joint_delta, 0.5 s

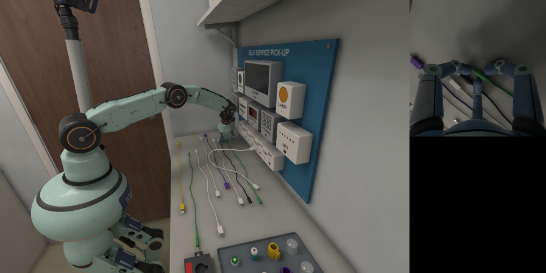R joints -26 68 43 17 57 96, 577 383 4, -6 32 -95, 18 -93 -32, 25, tips 0 -20 133, 18 10 132, -18 10 133. Torso joints 255. Base. Camera 319 -678 539, 12 90 -42, 98 -17 -9

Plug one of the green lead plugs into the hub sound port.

R500502498501498499487t500503500i492495500m508496500 B500500500
